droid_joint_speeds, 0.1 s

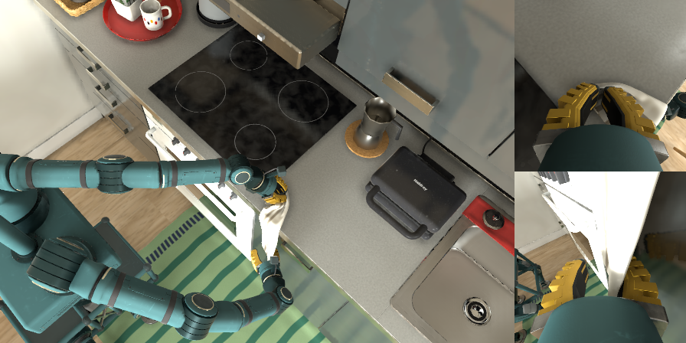R joints -113 -83 -146 53 16 66 49, 543 -441 703, 47 80 -36, 86 -50 0, 38. L joints -50 98 -52 28 62 35 149, 664 -387 919, 44 -53 -73, -77 -64 0, 6. Torso joints 106. Camera 170 -710 2226, 34 30 -89, 71 -71 3

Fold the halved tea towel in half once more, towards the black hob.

[-0.01, -0.01, 0.00, -0.10, -0.01, 0.08, 0.03, 0.58, 0.00, 0.00, 0.00, 0.00, 0.00, 0.00, -0.01, 0.92, 0.000]
